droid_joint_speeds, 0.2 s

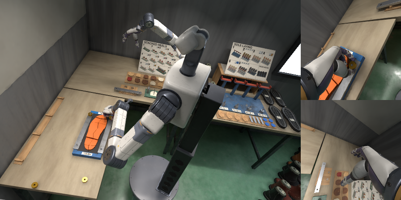R joints 72 62 -43 112 -112 94 -141, 538 -317 432, 0 0 -100, 100 0 0, 96, tips 15 -12 123, 21 106 124, 4 106 125, -13 107 122, -28 104 102. L joints 22 30 -61 115 5 -76 55, 438 61 52, 0 0 -100, -98 21 0, 14, tips 3 -26 125, 26 -66 125, 7 -45 70, -10 -41 62, -22 -41 55. Torso joints 815. Camera -39 786 1066, 22 -70 -68, -89 -43 16

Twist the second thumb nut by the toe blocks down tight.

[0.00, 0.00, 0.00, 0.00, 0.00, 0.00, 0.00, 0.00, 0.000, 0.000, 0.000, 0.000, 0.000, 0.000, 0.000, 0.000, 0.000, 0.000, 0.000, 0.000, 0.000, 0.000, 0.000, 0.00, 0.00, 0.00, 0.00, 0.00, 0.00, 0.00, 0.81, 0.031, -0.003, -0.001, -0.029, 0.004, -0.002, 0.000, 0.000, 0.000, 0.000, 0.000, 0.000, 0.000, 0.000, 0.000, 0.000]
